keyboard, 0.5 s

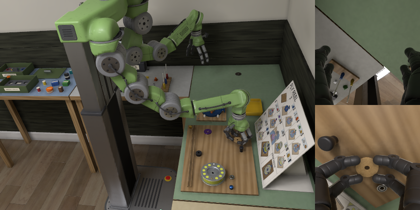R 272 1029 1081, 0 100 1, -70 0 71, 18, tips 18 -18 130, 18 17 130, -18 15 130, -18 -16 130. L 146 862 1670, 0 100 0, 54 0 -84, 126, tips 18 74 147, 18 -74 147, -18 -74 147, -18 74 147. Base. Camera 1041, -7 58 81, 99 12 0

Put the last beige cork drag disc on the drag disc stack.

R> a31 r32 w91 e4 x15
